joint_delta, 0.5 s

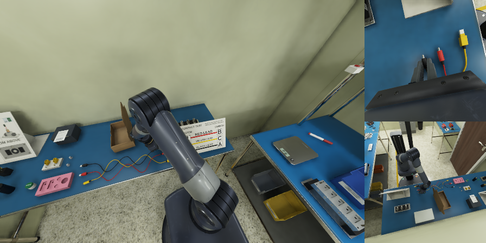R joints -30 55 86 -26 55 138, 466 140 20, 0 -42 -91, -100 0 0, 11. Torso joints 532. Base. Camera 17 131 737, 65 -20 -74, -30 -95 0

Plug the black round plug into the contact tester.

R550442529492460322489 B500500500
